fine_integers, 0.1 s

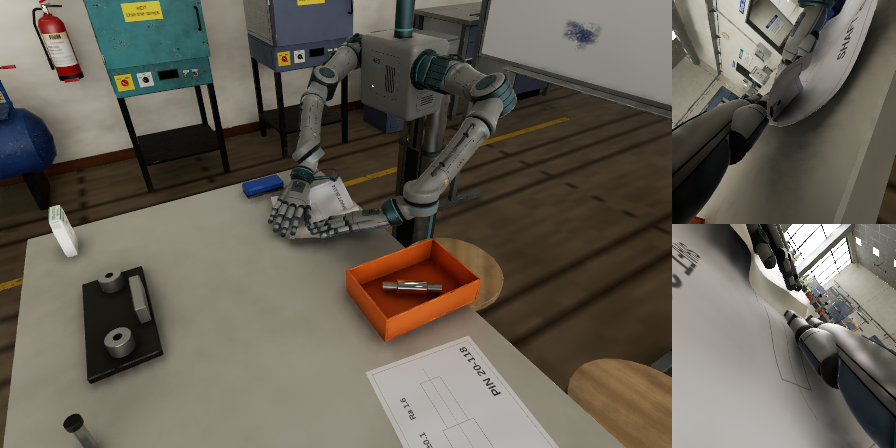R 672 258 836, 33 12 -94, 66 68 32, 26, tips 55 104 74, 27 140 92, 4 150 97, -18 142 92, -39 120 81. L 623 424 859, 37 -12 -92, -67 65 -35, 25, tips 52 -105 75, 27 -140 93, 5 -151 96, -17 -142 92, -40 -120 81. Camera 1102 1032 1492, -48 -65 -59, -80 60 -2
67153,25766,83609,11143,26309,3531,2561,5503,10444,7390,2678,14006,9167,417,15004,9688,-1793,14241,9172,-3948,12013,8087,62297,42438,85908,-11424,25793,-3748,2535,5247,-10483,7452,2653,-13957,9303,478,-15079,9590,-1750,-14245,9169,-3951,-12036,8100

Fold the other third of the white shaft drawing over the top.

67093,25697,83250,11162,26336,3329,2543,5549,10390,7399,2678,13806,9467,418,15015,9703,-1788,14190,9139,-3950,12003,8100,60633,41954,86301,-11051,26129,-3800,2597,5508,-10383,7452,2635,-13977,9288,483,-15086,9611,-1755,-14265,9173,-3950,-11977,8140
